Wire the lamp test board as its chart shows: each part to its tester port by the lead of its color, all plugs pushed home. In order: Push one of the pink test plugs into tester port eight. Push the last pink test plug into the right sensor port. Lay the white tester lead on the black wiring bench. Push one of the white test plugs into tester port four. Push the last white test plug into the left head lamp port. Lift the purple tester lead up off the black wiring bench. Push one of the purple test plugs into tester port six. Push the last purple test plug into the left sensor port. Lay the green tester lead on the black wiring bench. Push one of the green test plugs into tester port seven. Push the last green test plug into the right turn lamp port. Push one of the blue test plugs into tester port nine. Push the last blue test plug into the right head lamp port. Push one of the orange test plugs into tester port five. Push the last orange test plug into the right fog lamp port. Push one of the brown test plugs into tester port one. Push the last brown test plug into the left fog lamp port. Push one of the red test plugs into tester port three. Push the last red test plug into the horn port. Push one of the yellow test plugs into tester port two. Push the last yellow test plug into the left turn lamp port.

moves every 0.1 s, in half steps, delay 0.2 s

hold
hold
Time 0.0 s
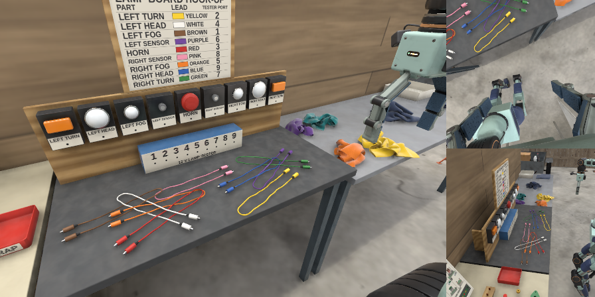C531 R584550349500600499595500532138e562479264

Re512502497
Re519502494
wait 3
B502500500
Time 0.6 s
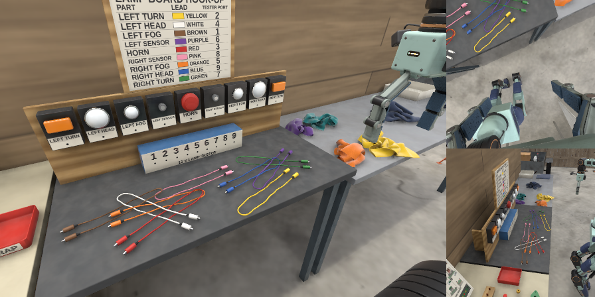C531 R584550349500600499595500532138e564479264

B510498500
B524496500
B539494500
B550493500
B556492500
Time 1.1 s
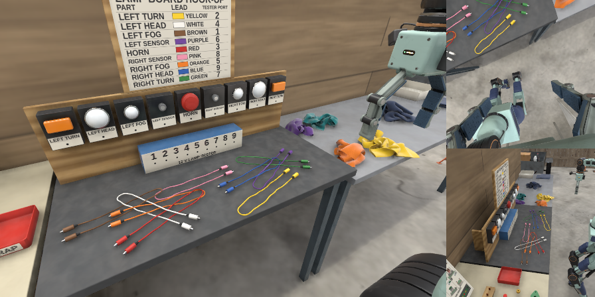C531 R584550353500600500595500532138e564479268

B557492500
B551492500
B543493500
B531495500
B515498500
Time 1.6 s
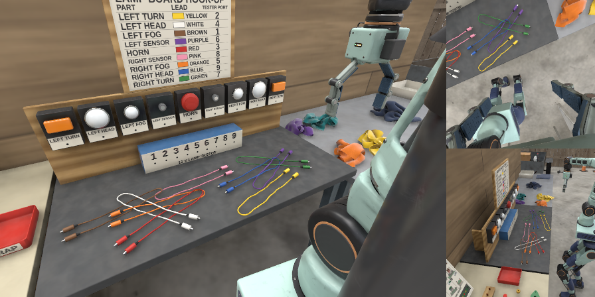C531 R578550382500600499595500532138e558479297

hold
hold
hold
hold
hold
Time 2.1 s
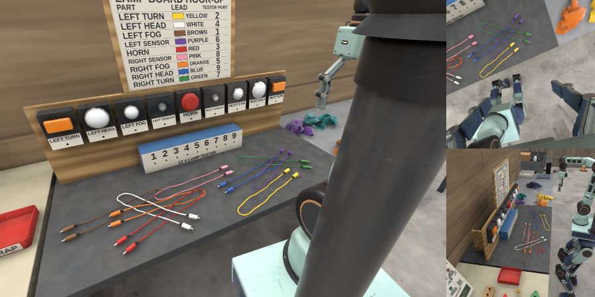C531 R577550390500600499595500532138e557479305

hold
hold
R499500503500502500500
R496500506499504498500
R490502513500508496500
R485504517499514492500
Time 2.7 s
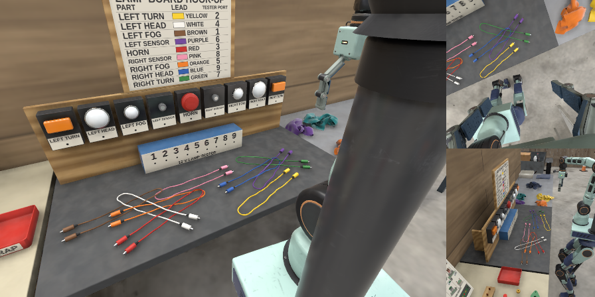C531 R577550391500600499595500531138e557479305

R481504523498518490500
R475506529500522489500
R468508534502524488500
R463508536503528486500
R457510538507530484500
